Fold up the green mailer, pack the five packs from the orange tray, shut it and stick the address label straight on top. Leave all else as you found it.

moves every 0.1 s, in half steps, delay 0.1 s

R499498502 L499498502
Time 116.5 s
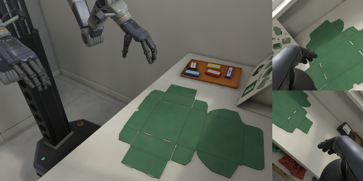C535 R421575378500600500588500453096t515488623i521606624m504606625r487607622l472604602e373589420 L503578419500600500412500547096t515512623i521394624m504394625r487393622l472396602e447576482

R499504502e501504498 L499502502
R499514502e500516500 L499514502e500516500
R497528501e502530501 L499530502e500530500
R497542501e497540503 L499542502e499540502
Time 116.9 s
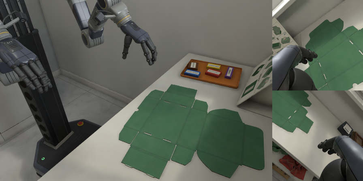C535 R421578378500600500588500453096t515488623i521606624m504606625r487607622l472604602e373592420 L503582419500600500412500547096t515512623i521394624m504394625r487393622l472396602e447580482

R499552502e485544509 L499552502e496546505
R498550504e485542509 L497550501e497544503
R498542504e497540503 L497542503e499542502
R499538502e503540497 L498536504e502540501
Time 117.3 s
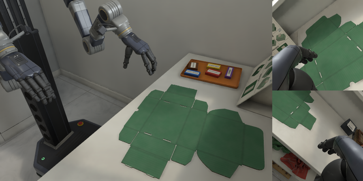C535 R421589378500600500588500453096t515488623i521606624m504606625r487607622l472604602e371601421 L503593419500600500412500547096t515512623i521394624m504394625r487393622l472396602e446589483

R499536502e506540496 L499536502e503540499
R499538502e503540499 L499538502e501540498
R499538502e500540500 L499540502e500540500
R497538501e500540500 L499538502e500540500
